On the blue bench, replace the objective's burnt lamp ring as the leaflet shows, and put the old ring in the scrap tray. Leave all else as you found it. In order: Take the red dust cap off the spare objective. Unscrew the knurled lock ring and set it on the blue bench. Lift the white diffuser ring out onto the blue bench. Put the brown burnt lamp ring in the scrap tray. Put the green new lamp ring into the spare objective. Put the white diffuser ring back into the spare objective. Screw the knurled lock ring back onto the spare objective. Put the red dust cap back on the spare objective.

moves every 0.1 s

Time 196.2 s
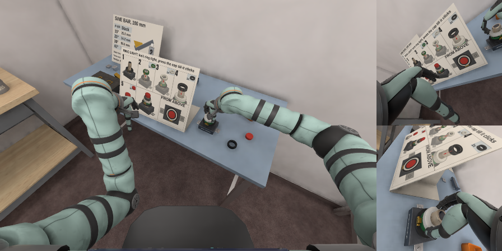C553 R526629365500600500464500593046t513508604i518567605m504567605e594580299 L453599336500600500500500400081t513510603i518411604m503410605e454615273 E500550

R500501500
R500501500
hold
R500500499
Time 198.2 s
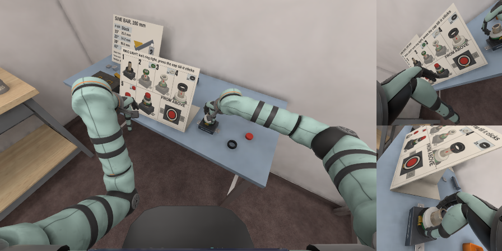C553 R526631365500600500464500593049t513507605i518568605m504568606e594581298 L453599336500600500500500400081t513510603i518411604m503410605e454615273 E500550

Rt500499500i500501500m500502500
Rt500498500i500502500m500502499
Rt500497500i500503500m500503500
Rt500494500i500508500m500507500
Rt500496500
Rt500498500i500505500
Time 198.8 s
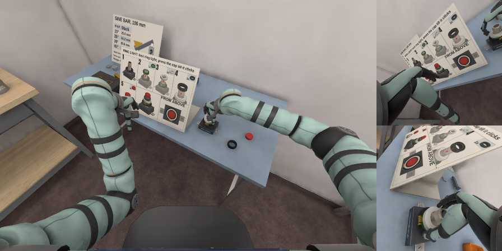C553 R526631365500600500464500593061t513501605i518575605m504575606e594581298 L453599336500600500500500400081t513510603i518411604m503410605e454615273 E500550

hold
hold
R500494499
R500489498t500505500i500496500m500498499
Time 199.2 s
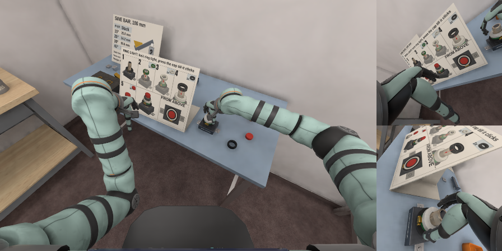C553 R526630365500600500464500593062t513501605i518577605m504576606e594581298 L453599336500600500500500400081t513510603i518411604m503410605e454615273 E500550

R500483498t500502500i500499500m500499500
R501476499t500506500i500496500m500498499
R502470498500499500500t500499500i500501500m500501500
R504469496500497500500
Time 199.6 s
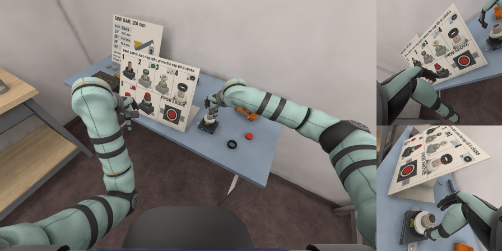C553 R527619364500600501463499593057t513505605i518574605m504575605e596576299 L453599336500600500500500400081t513510603i518411604m503410605e454615273 E500550

R511477488500493500500
R518486479500489500500
R522493475500488500500
R523499473499487500500
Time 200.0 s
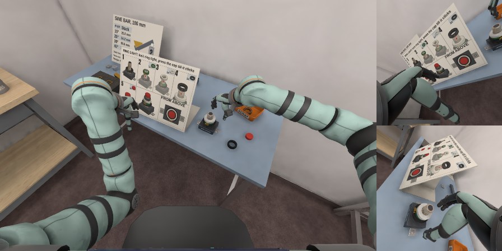C553 R534614357500600502450499587060t513503605i518575605m504576605e606571294 L453599336500600500500500400081t513510603i518411604m503410605e454615273 E500550

R523503473499487500500
R523507474499487500500
R522511476499487500500
R520514478500487500500
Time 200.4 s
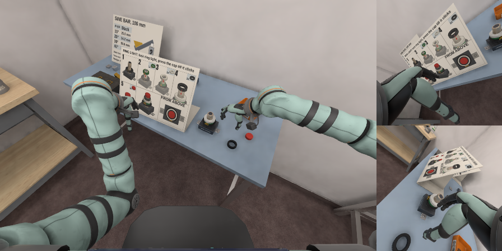C553 R545618345500600501432499574060t513503605i518575605m504576605e617569283 L453599336500600500500500400081t513510603i518411604m503410605e454615273 E500550

R518520480500487500500
R515525483499487500500
R511529488499487500500
R506530492500488500500
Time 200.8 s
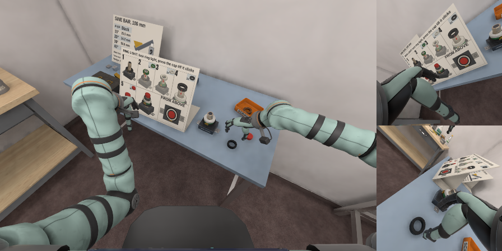C553 R551630339499600501419499559060t513503605i518575605m504576605e622572276 L453599336500600500500500400081t513510603i518411604m503410605e454615273 E500550

R503527494500491500500
R501523496500495500500
R500517498
R499510499
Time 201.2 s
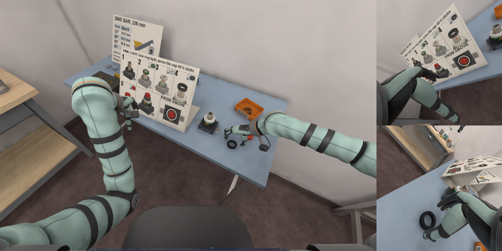C553 R552640338499600501415499553060t513503605i518575605m504576605e620577275 L453599336500600500500500400081t513510603i518411604m503410605e454615273 E500550

R499504499
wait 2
R499499499t500502500i500497500m500497500
Rt500503500i500498500m500499500
R499500500t500509500i500494500m500497500
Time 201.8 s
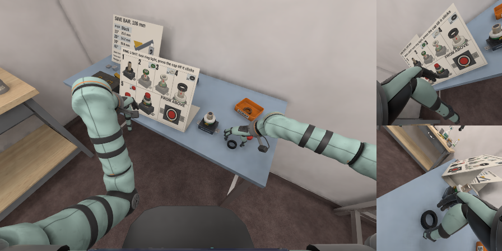C553 R552641338499600501415499553057t513504605i518573605m504574605e620578275 L453599336500600500500500400081t513510603i518411604m503410605e454615273 E500550

R499501500t500501500i500499500m500499500
R499502499t500507500i500494500m500496500
R498503499t500497500i500502500m500499500
R498503499500499499500
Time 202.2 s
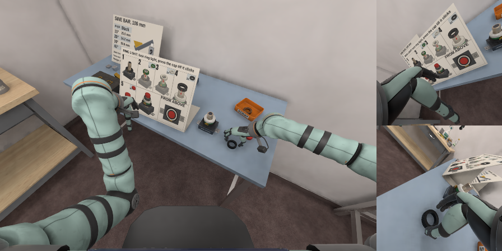C553 R552643338499600501415499553048t513510605i518569605m504572605e619579275 L453599336500600500500500400081t513510603i518411604m503410605e454615273 E500550

R499503499m500501500
R499503499
R499504499
R499504500
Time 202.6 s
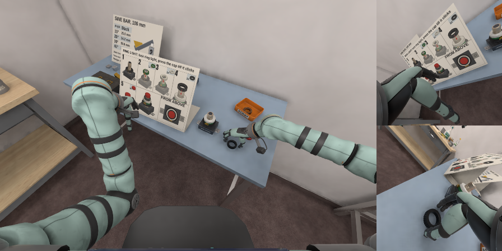C553 R552645338500600501415500553054t513506605i518573605m504572605e619580275 L453599336500600500500500400081t513510603i518411604m503410605e454615273 E500550

R498503500
R499502499
hold
R499500499
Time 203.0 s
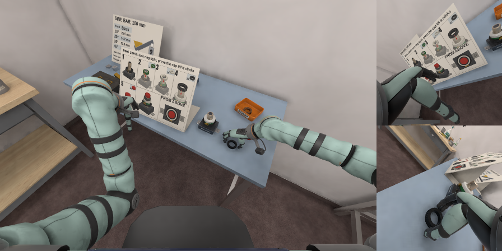C553 R551647338500600501415500553054t513506605i518573605m504572605e618581275 L453599336500600500500500400081t513510603i518411604m503410605e454615273 E500550

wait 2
Rt500502500i500497500m500497500
Rt500504500i500495500m500495500
hold
Rt500504500i500495500m500495500
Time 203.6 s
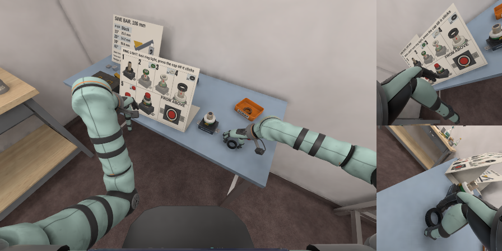C553 R551647338500600501415500553048t513508605i518569605m504569605e618581275 L453599336500600500500500400081t513510603i518411604m503410605e454615273 E500550

Rt500504500i500495500m500495500
Rt500504500i500495500m500495500
Rt500504500i500495500m500495500
Rt500504500i500495500m500495500
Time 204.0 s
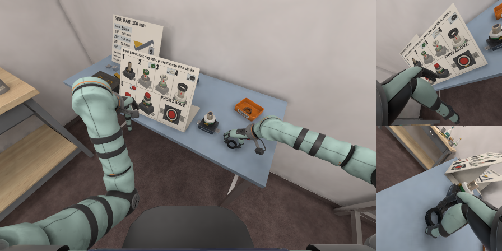C553 R551647338500600501415500553040t513511605i518564605m504563605e618581275 L453599336500600500500500400081t513510603i518411604m503410605e454615273 E500550

Rt500499500i500495500m500501500
Rt500503500i500498500m500499500
Rt500512498i500494499m500497499
Rt501521496i499489497m500493498
Rt501522496i499487497m500493498
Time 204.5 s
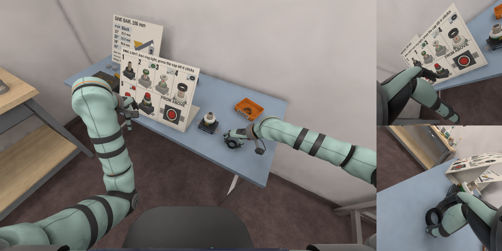C553 R551647338500600501415500553037t513513604i518563605m503563605e618581275 L453599336500600500500500400081t513510603i518411604m503410605e454615273 E500550

Rt501513498i499491498m500495499
hold
hold
R500495499
R499490500
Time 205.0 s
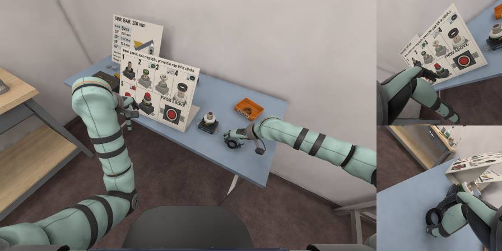C553 R552646338500600501415500553037t513513604i517563605m503563605e618581275 L453599336500600500500500400081t513510603i518411604m503410605e454615273 E500550

R498483500500499500500
R498477500500497500500
R496472501500492500500
R494468502500487500500
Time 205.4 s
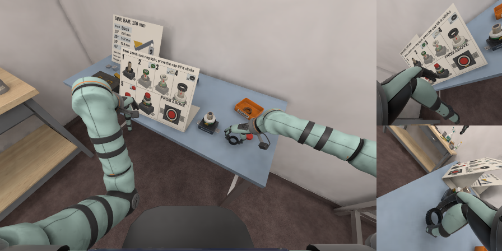C553 R551637339500600501412500547037t513513604i517563605m503563605e619576277 L453599336500600500500500400081t513510603i518411604m503410605e454615273 E500550

R493467504499485499500t500514498
R491468507499485500500t501516497i500490498m500494498
R488471510500485500500t501519496i500488497m500493498
R485474514500485500500t501516497i500490498m501494498
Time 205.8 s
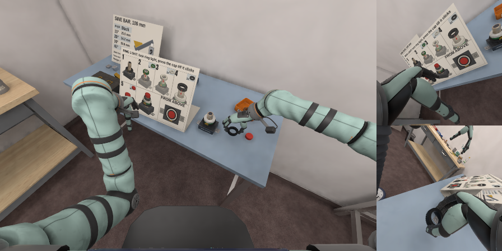C553 R547624342500600500403500526037t513513604i518563605m503562605e617570284 L453599336500600500500500400081t513510603i518411604m503410605e454615273 E500550

R482479517500486500500t500514498i500491499m501495499
R479483520500486500500t501516497i500490498m501494498
R478487521500485500500t501519496i499489497
R477490522500485500500i499488497m500493498
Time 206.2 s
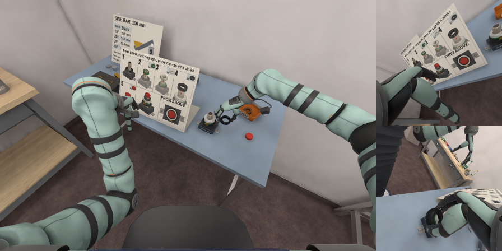C553 R540617350500600500400500506037t513513604i518562605m504562605e605569295 L453599336500600500500500400081t513510603i518411604m503410605e454615273 E500550

R477494522500486500500
R477498522501486500500
R480503519501488499500
R484507515501491499500
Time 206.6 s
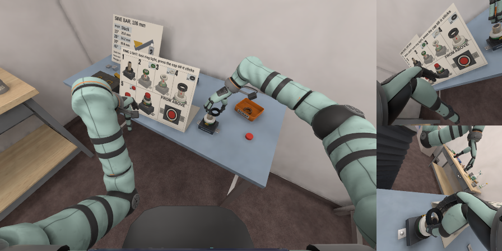C553 R529617361500600499402500481037t513513604i518562605m503562605e588569306 L453599336500600500500500400081t513510603i518411604m503410605e454615272 E500550

R489507509
R494505504
R498502501t501516497i499490498m500494498
Rt501513498i500492499m500495499
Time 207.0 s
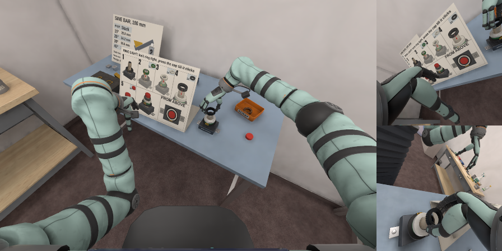C553 R526620364500600500403500478037t513513604i518562605m503562605e581569308 L453599336500600500500500400081t513510603i518411604m503410605e454615272 E500550

hold
Ri500492499
hold
R501499499500499500500
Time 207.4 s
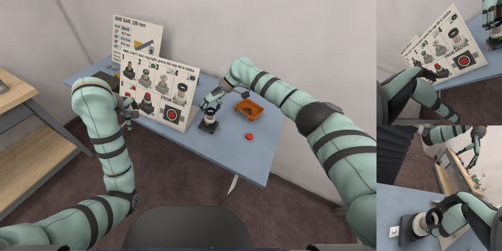C553 R526620364500600500402500478037t513513604i518563605m503563605e581570308 L453599336500600500500500400081t513510603i518411604m503410605e454615273 E500550

R501500498
R501501498
R501502499
R500502499
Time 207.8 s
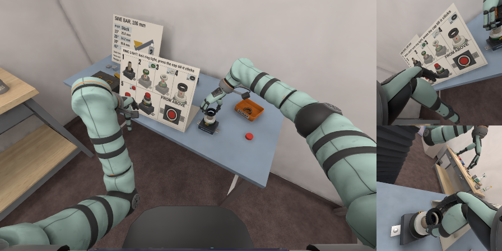C553 R527621364500600500403500477037t513513604i518563605m503563605e581570308 L453599336500600500500500400081t513510603i518411604m503410605e454615273 E500550

R500502499
R500501498
R499501498
R499501499
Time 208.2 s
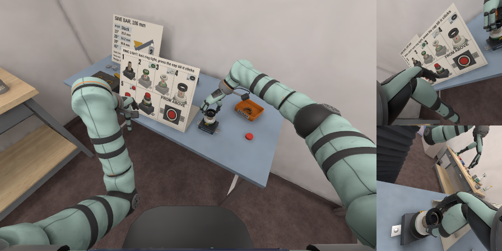C553 R526622364500600500403500477037t513513604i518563605m503563605e581571308 L453599336500600500500500400081t513510603i518411604m503410605e454615273 E500550

R500501499
R500502498
R500502498
R500502499
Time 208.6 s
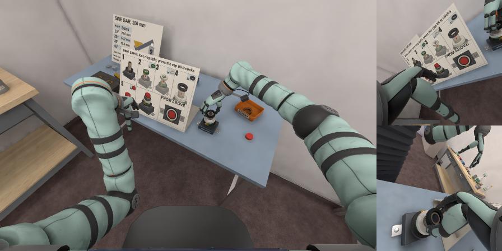C553 R526624364500600500403500477037t513513604i518563605m503563605e580572308 L453599336500600500500500400081t513510603i518411604m503410605e454615272 E500550

R500502499
R500502499
R499502498
R499503498
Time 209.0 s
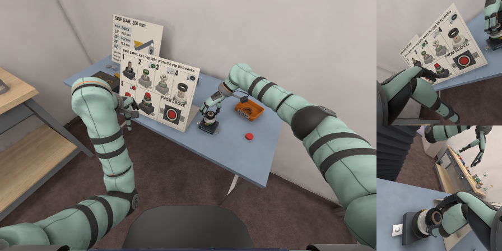C553 R526626364500600500403500477037t513513604i518563605m503563605e580572307 L453599336500600500500500400081t513510603i518411604m503410605e454615273 E500550

R500503499
R500502499
R500502499
R500502499
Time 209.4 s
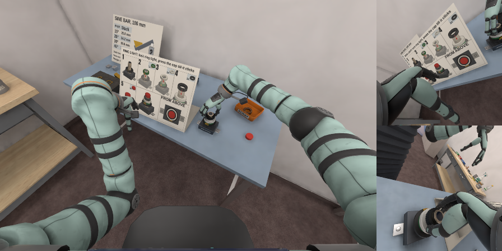C553 R526628364500600500403500477037t513513604i518563605m503563605e579573307 L453599336500600500500500400081t513510603i518411604m503410605e454615273 E500550

hold
R500500498
R500500498
R500500498m501495499
R500501499t501515497i499490498m501494498
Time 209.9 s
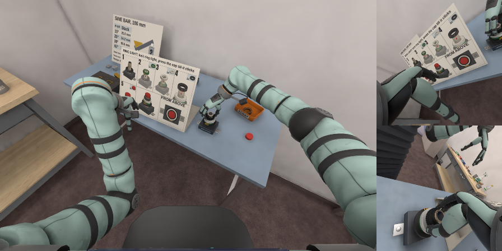C553 R526628364500600500403500477037t513513604i518563605m503563605e579574307 L453599336500600500500500400081t513510603i518411604m503410605e454615273 E500550

R500498499t501518497i499489498
Rt501520496i499488497m500493498
hold
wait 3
Rt501518497
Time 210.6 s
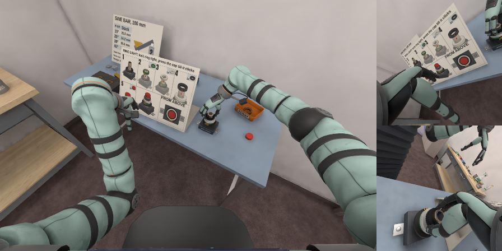C553 R526628364500600500403500477037t513513604i518562605m503562605e579574307 L453599336500600500500500400081t513510603i518411604m503410605e454615273 E500550

R500499499501504500500t501513498i499492499m501495499
R500499499501508500500
R501499499500514500500t501514498
R500500499500521500500t501513498m500495499
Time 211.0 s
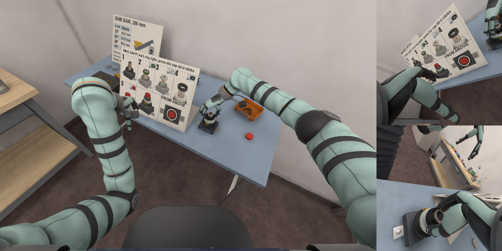C553 R526628364500600501400500494037t513513604i517563605m504563605e583574306 L453599336500600500500500400081t513510603i518411604m503410605e454615273 E500550

R500500499500527500500t501515498i500490498m500494499
R501500499500533501500t501517497i500489498
R501500499500538501500t501519496i500487497m500493498
R501500499500541500500
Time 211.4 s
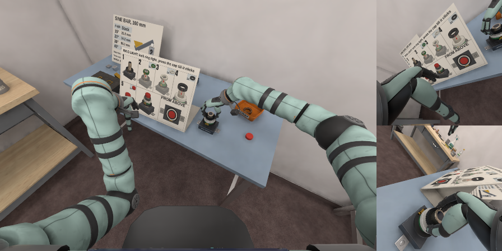C553 R527628365500600500411500545037t513514604i518563605m504563605e594574301 L453599336500600500500500400081t513510603i518411604m503410605e454615273 E500550

R501500499500543500500
R501500499500544500500
R501500499500544500500
R501500499501544500500
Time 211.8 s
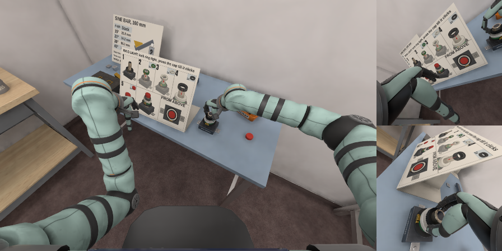C553 R527628365500600500450500587036t513514604i518563605m503563605e597573300 L453599336500600500500500400081t513510603i518411604m503410605e454615273 E500550

R502500499501545500500
R502499499500545500500
R501499499500544499500
R501500499500542499500
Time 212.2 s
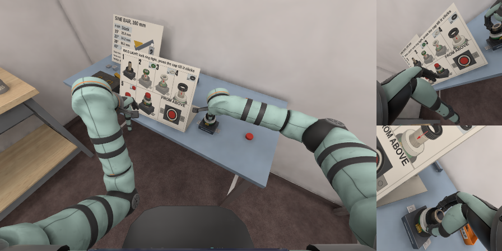C553 R527628365500600500523500597037t513514604i519563605m504563605e588578302 L453599336500600500500500400081t513510603i518411604m503410605e455615273 E500550

R502499498501539499500
R502499498500534499500
R501499498500528499500e473503505
R501499498500523499500t500516497i498489498m500494499
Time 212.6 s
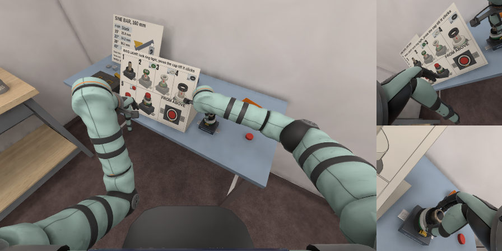C553 R527628365500600500563500578037t514513604i519563605m504562605e576582304 L453599336500600500500500400081t513510603i518411604m503410605e455615272 E500550

R501499498500517499500t500518497i498488498
R502499498500511499500t500519496i499487497m500493498
R502499498500505500500i499487497
hold
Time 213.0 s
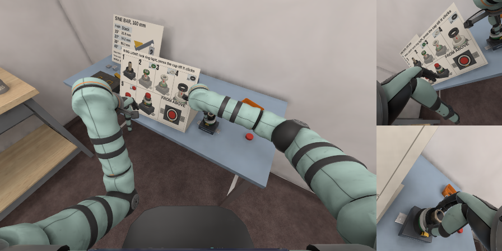C553 R528628365500600500576500565037t514513604i518562605m503562605e571582305 L453599336500600500500500400081t513510603i518411604m503410605e454615272 E500550

R501499497500500500500
hold
R501499498
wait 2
R501498498500500500500
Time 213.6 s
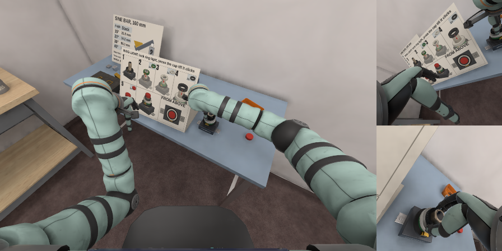C553 R527628365501600500576499564037t514513604i518562605m503562605e570582305 L453599336500600500500500400081t513510603i518411604m503410605e454615272 E500550

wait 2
Rt498519496
Rt499512498i500493498m501496499
Rt500502500i500499500m500499500
Rt500499500i500501500m500501500
Rt500499500i500501500m500502500
Rt500498500i500502500m500502500
Rt500498500i500502500m500503500
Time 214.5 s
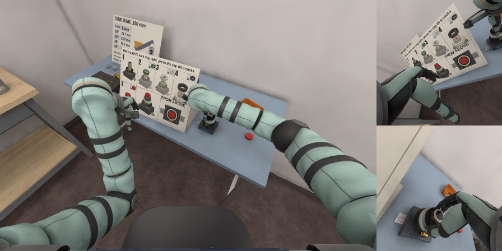C553 R527628365501600500576499564041t515510604i518565605m504564605e570583305 L453599336500600500500500400081t513510603i518411604m503410605e454615272 E500550

Rt499496500i500506500m500506500
hold
Rt498499500i500504500
hold
Rt499501500
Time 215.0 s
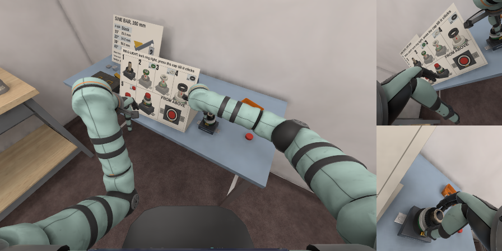C553 R527628365501600500576499565050t513508604i518570605m504570605e570583305 L453599336500600500500500400081t513510603i518411604m503410605e454615273 E500550

hold
hold
R500499499500491500500
R500500499500481500500
R501499499500471500500
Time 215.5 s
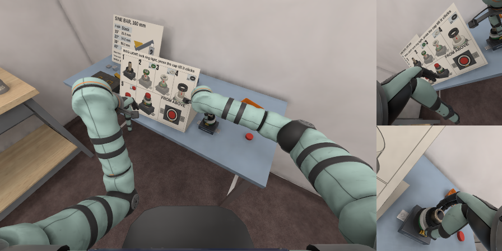C553 R527629365501600500566499575049t513508604i518570605m504570605e574582305 L453599336500600500500500400081t513510603i518411604m503410605e454615272 E500550

R501498499500462500500
R501499498500455501500
R500499498500450501500e539486492
R500498499500449501500
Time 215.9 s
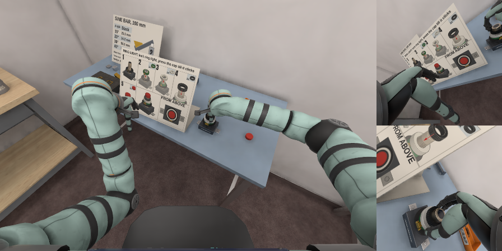C553 R527629365501600500496500600049t513508604i518570605m504570605e589578302 L453599336500600500500500400081t513510603i518411604m503410605e454615273 E500550

R500497499500449501500
R500498499499449501500
R500498499499449501500
R500497500500449501500
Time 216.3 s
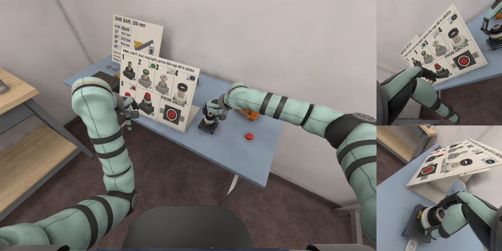C553 R527629364502600500426501568049t513508604i518570605m504570605e597571300 L453599336500600500500500400081t513510603i518411604m503410605e454615273 E500550

R500497501500450501500
R499496500500453502500
R498497499500457502500
R498498499500463501500
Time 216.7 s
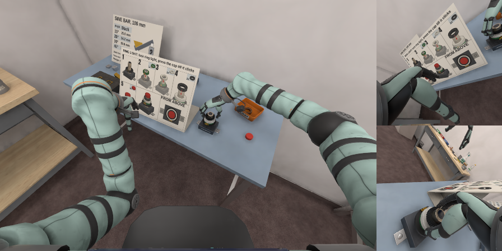C553 R527628364499600501401499512049t513508604i518570605m504570605e589573304 L453599336500600500500500400081t513510603i518411604m503410605e454615273 E500550

R499498498500469500500
R499498498500477499500
R499497499500485499500
R500498498500492499500
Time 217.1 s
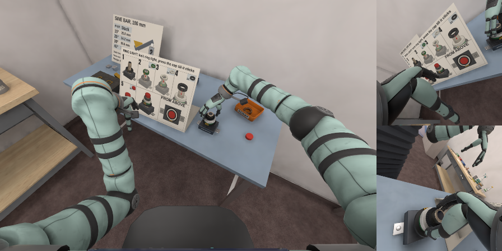C553 R527628364499600500403499476049t513508604i518570605m504570605e579573308 L453599336500600500500500400081t513510603i518411604m503410605e454615272 E500550

hold
hold
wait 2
Rt500505500i500495500m500495500
hold
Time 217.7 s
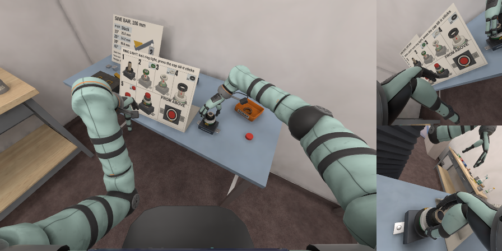C553 R527628364500600500404500473046t513510604i518568605m504568605e578573308 L453599336500600500500500400081t513510603i518411604m503410605e454615272 E500550

Rt500505500i500495500
Rt500504500i500495500m500495500
Rt500499500i500495500
Rt500501500i500499500m500501500
Rt500509499i499496499m500499499
Rt501518497i499491498m500496499
Rt501521496i499488498m500494499
Ri500487498m500494499
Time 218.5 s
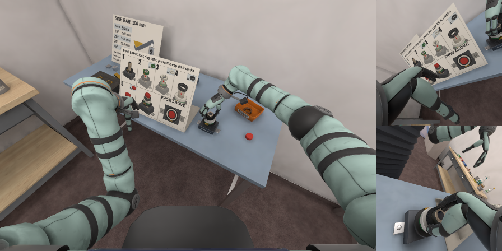C553 R527628364500600500404500474037t512515604i518564605m503564605e578573308 L453599336500600500500500400081t513510603i518411604m503410605e454615272 E500550

Rt502520495i500485497m500492498
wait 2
R499498499500507500500
R499499499500515500500
R500499499500523500500
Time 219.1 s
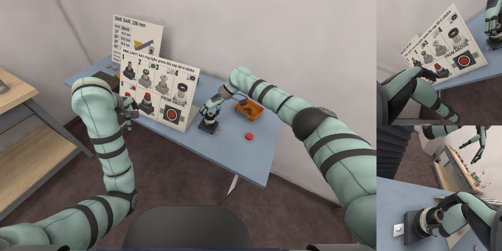C553 R527628364500600500401500484037t512514604i518563605m503563605e581573307 L453599336500600500500500400081t513510603i518411604m503410605e454615272 E500550

R500499499500531500500
R500499499500539500500e531495489
R501499499500544500500
R501499499501545500500
